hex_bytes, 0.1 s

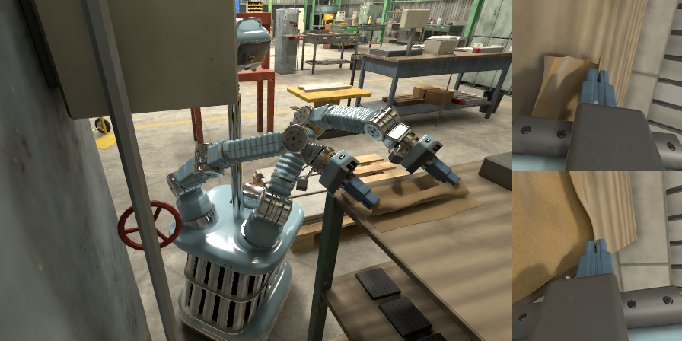R 255 372 538, 66 40 -64, 14 -90 -42, 2. L 493 378 636, 65 46 -61, 16 -86 -48, 2. Camera 1311, 0 48 88, 100 1 0

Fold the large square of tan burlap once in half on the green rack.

800800800800800800FFF81381A7E3800800800FFC
